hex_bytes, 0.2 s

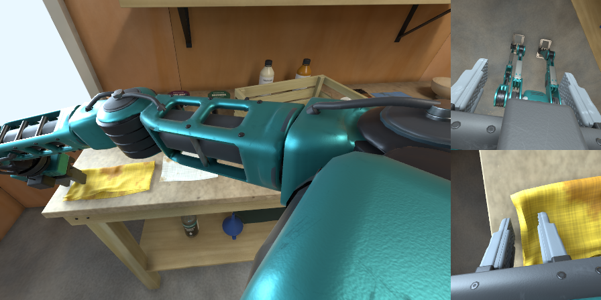R -417 420 348, -2 92 39, 99 -5 16, 32. L -311 194 34, 0 100 0, 63 0 77, 94. Camera 439, 0 67 75, 100 0 0

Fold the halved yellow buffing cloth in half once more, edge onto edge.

7F481B8247EF8027FBB94800801800800800800000
